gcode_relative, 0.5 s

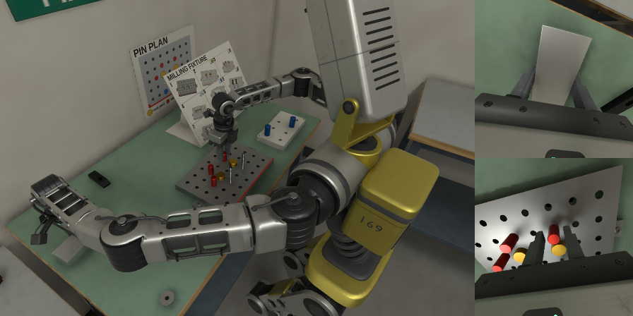R 457 -13 54, 0 0 -100, 17 -99 0, 33. L 522 494 21, 0 0 -100, 96 27 0, 58. Base. Camera -83 535 740, 48 -56 -67, -74 -67 2

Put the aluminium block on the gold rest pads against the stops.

T1 G91 G1 X-2.7 Y-29.5 Z45.8 A-0.2 B0.1 C0.0 S37.5
T2 G91 G1 X-15.7 Y-66.6 Z20.3 A0.0 B0.1 C-0.5 S47.5
